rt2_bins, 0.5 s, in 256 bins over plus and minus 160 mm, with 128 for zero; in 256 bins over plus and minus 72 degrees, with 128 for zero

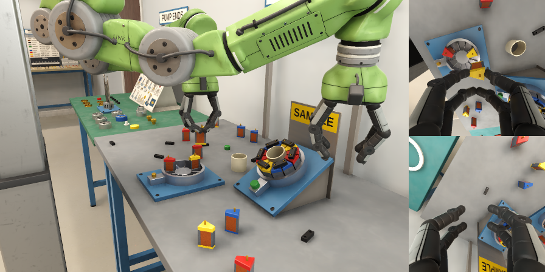R 391 -462 1077, 11 9 -99, -65 76 0, 40, tips 18 -28 147, 18 28 147, -18 28 147, -18 -28 147. L 307 -97 1033, -2 -9 -100, 96 -29 0, 23, tips 18 19 147, 18 -20 146, -18 -7 143, -18 5 143. Base. Camera -62 -785 1263, 46 83 -31, 88 -48 -1

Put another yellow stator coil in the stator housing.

0 128 128 128 128 128 128 172 128 128 128 128 128 128 128 128 128 128 128 128 120 128 103 130 128 129 240 128 129 128 128 127 128 128 127 129 128 129 128 128 128 128
